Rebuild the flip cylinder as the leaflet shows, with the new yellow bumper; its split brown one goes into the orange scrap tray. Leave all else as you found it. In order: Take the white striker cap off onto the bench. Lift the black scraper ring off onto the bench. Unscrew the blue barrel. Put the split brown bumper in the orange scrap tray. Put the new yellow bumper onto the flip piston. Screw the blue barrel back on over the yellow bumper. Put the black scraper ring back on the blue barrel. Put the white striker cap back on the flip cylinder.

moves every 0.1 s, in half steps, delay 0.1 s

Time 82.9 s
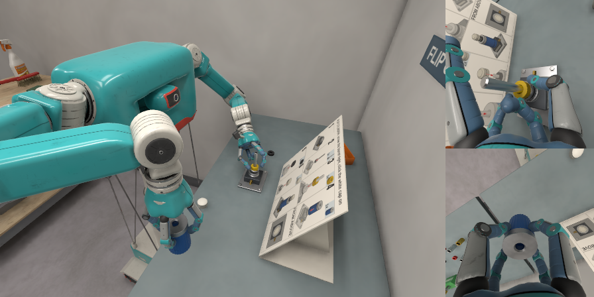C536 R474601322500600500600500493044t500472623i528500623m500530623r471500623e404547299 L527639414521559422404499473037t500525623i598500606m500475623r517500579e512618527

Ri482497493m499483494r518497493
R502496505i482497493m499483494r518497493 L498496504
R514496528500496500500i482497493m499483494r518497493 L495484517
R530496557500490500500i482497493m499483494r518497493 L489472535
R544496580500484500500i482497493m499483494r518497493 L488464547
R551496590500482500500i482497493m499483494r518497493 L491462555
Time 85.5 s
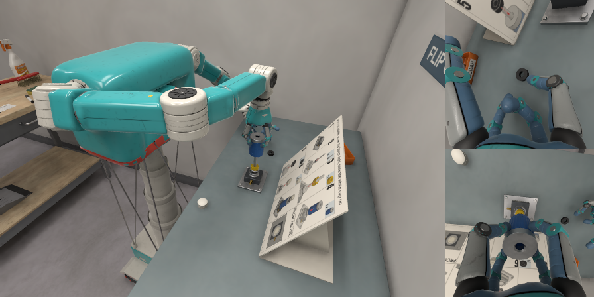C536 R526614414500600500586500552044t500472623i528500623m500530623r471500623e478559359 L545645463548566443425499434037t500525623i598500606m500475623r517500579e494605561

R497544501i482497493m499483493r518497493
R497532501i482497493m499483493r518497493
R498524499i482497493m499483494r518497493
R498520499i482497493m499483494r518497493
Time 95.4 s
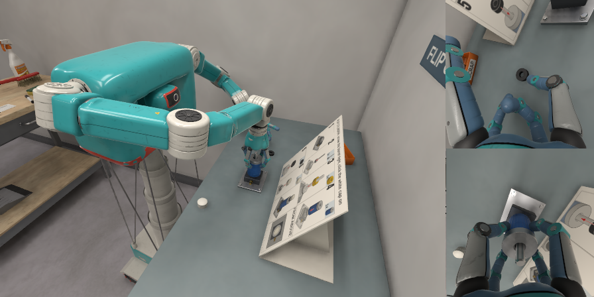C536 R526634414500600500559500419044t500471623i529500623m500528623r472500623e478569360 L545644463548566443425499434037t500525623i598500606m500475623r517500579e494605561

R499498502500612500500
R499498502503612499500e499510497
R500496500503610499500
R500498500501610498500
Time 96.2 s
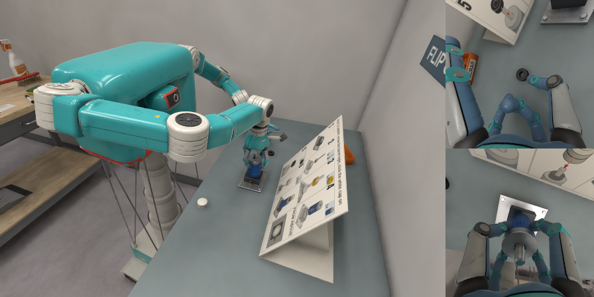C536 R526634415500600500413500450044t500471623i529500623m500528623r472500623e477572360 L545644463548566443425499434037t500525623i598500606m500475623r517500579e494605561

R500498500500610500500
R500498500500612500500i482501493m499483493r519501492
R500498500501612498500i482501493m499483493r519501492
R498498499501610498500i482501494m499483494r519501493
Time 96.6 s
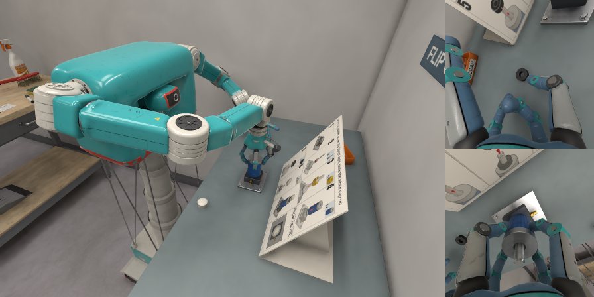C536 R526634415500600500405500531044t500471623i529500623m500528623r472500623e477574361 L545644463548566443425499434037t500525623i598500606m500475623r517500579e494605561

R498498499500610500500i482501494m498483494r519501493e496518500
R498498499502612501500i482501493m498483494r519501493
R498498499502612501500i482501493m498483494r519501492
R498498499500612500500i482501493m498483494r519501492
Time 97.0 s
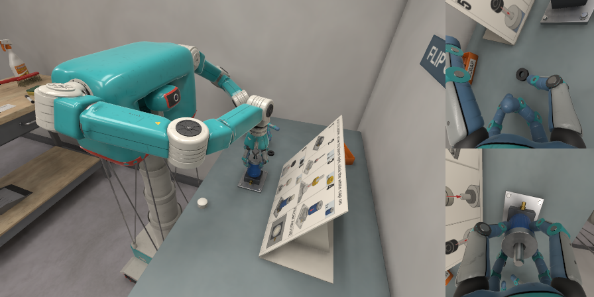C536 R526634415500600500459500591044t500471623i529500623m500528623r472500623e477577361 L545645463548566443425498434037t500525623i598500606m500475623r517500579e494605561

R498498499500604500500i482501494m498483494r519501493
R498498499500566500500i482501494m498483494r519501493
R498498499500524500500i482501494m498483494r519501493
Ri482501493m498483494r519501492
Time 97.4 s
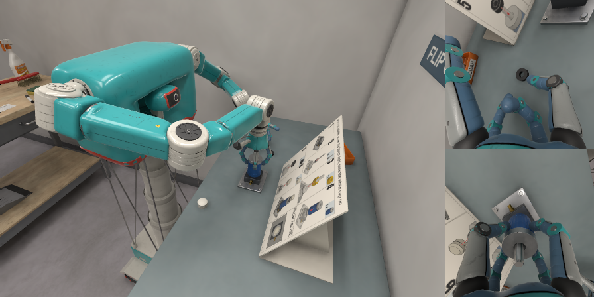C536 R526634415500600500518500598044t500471623i529500623m500528623r472500623e477578361 L545644463548566443425498434037t500525623i598500606m500475623r517500579e494605561

Ri482501493m498483494r519501492
Rt500510497i486501496m498487496r515501495
Rt500503499i495500499m499496499r505500499
R496498498500498500500t500499500i501500500m500501500r499500500
R496498498500496500500t500498500i502500500m500502500r498500500
R497498501500490500500t500497500i503500500m500503500r497500500
R497498501500452500500t500496500i504500500m500503500r497500500
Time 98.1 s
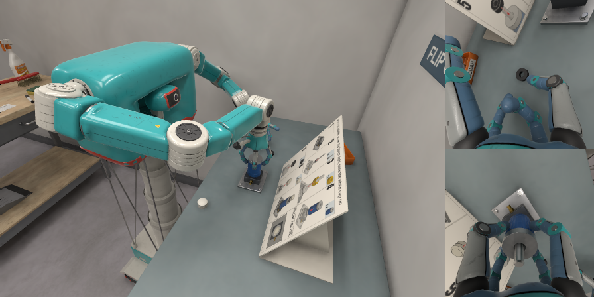C536 R526634415500600500516500599049t500469623i531500623m500531623r469500623e476578361 L545645463548566443425498434037t500525623i598500606m500475623r517500579e494605561

R499498502498410499500t500496500m500504500r496500500
R500496500498392499500m500503500
R500496500500390500500
R499496502500390500500i501500500
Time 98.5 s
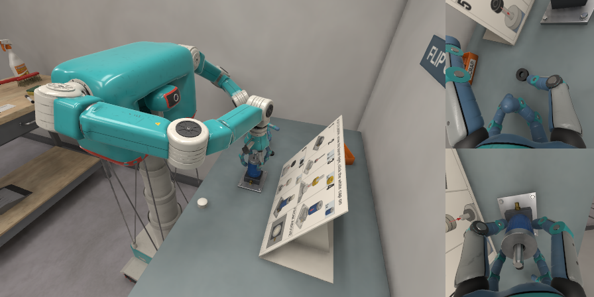C536 R526634415500600500453500588057t500465623i534500623m500535623r465500624e477575361 L545644463548566443425499434037t500525623i598500606m500475623r517500579e494605561

R497498501498390499500
R497498501500388500500
R499498502499388502500
R500496500498390499500
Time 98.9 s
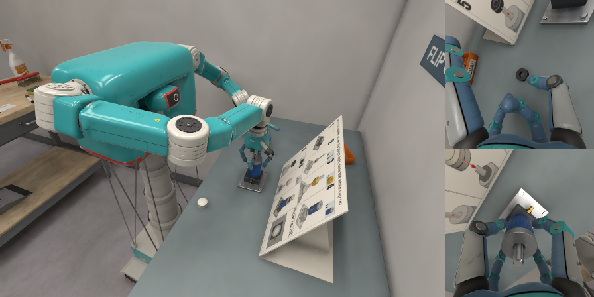C536 R526634415500600500403500524057t500465623i535500623m500535623r465500624e477573361 L545644463548566443425499434037t500525623i598500606m500475623r517500579e494605561

R499496502498390499500
R498498499500388500500
R498498499500390500500
R499496502498390499500
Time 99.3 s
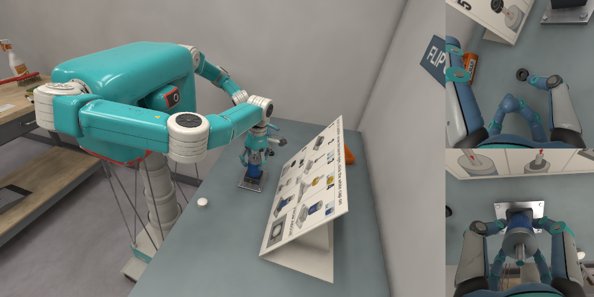C536 R526634415500600500417500444057t500465623i535500623m500535623r465500624e478571360 L545644463548566443425499434037t500525623i598500606m500475623r517500579e494605561

R499496502498388499500
R499498502500388500500e500502500
R498498499499388502500
R498498499497390501500
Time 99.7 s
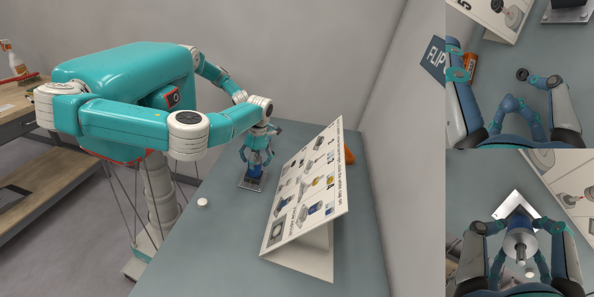C536 R526634415500600500486500401057t500465623i535500623m500535623r465500624e478571361 L545644463548566443425499434037t500525623i598500606m500475623r517500579e494605561

R500496500498388499500
R499498502500388500500
R498498499500388500500
R498496499498390499500
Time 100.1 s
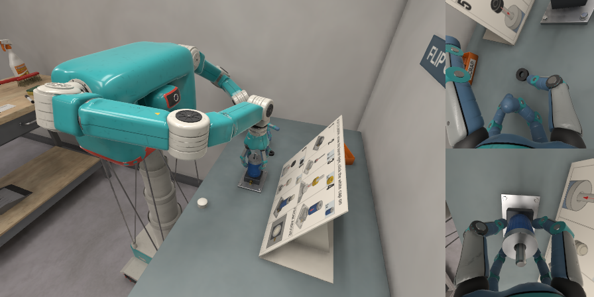C536 R526634415500600500564500423057t500465623i535500623m500535623r465500624e478569360 L545644463548566443425499434037t500525623i598500606m500475623r517500579e494605561

R500496500498388499500
R499498502499390502500
R499498502499390502500
R499496502498388499500
